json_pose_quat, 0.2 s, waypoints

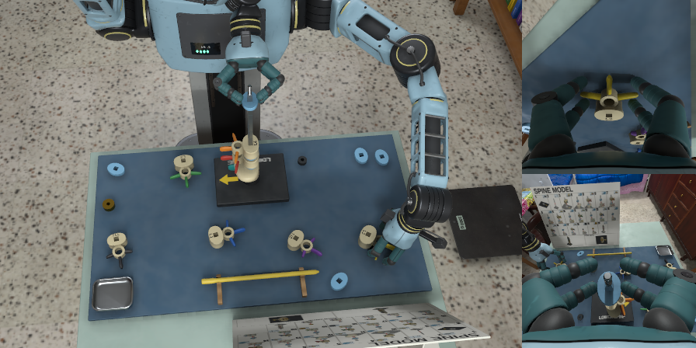R 395 45 321, 85 0 -52, -2 -100 -3, 24, tips 19 -20 109, 19 20 109, -19 22 111, -19 -22 110. L 569 330 29, -11 -17 -98, 85 -52 0, 57, tips 19 37 131, 19 -36 131, -19 -37 131, -19 37 131. Base. Camera 1106 1 1219, -53 5 -85, 8 100 1
{"right": {"position": [0.395, 0.045, 0.321], "rotation": [0.006, -0.872, 0.016, -0.490], "gripper": 0.024, "thumb": [0.019, -0.020, 0.109], "index": [0.019, 0.020, 0.109], "middle": [-0.019, 0.022, 0.111], "ring": [-0.019, -0.022, 0.110]}, "left": {"position": [0.569, 0.330, 0.029], "rotation": [0.050, 0.868, 0.486, -0.091], "gripper": 0.057, "thumb": [0.019, 0.037, 0.131], "index": [0.019, -0.036, 0.131], "middle": [-0.019, -0.037, 0.131], "ring": [-0.019, 0.037, 0.131]}, "base": [0.000, 0.000, 0.000]}

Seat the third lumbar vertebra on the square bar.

{"right": {"position": [0.394, 0.047, 0.269], "rotation": [0.006, -0.872, 0.017, -0.488], "gripper": 0.025, "thumb": [0.019, -0.021, 0.109], "index": [0.019, 0.021, 0.109], "middle": [-0.019, 0.015, 0.107], "ring": [-0.019, -0.016, 0.107]}, "left": {"index": [0.019, -0.037, 0.131], "middle": [-0.019, -0.038, 0.131], "ring": [-0.019, 0.038, 0.131]}, "base": [0.000, 0.000, 0.001]}
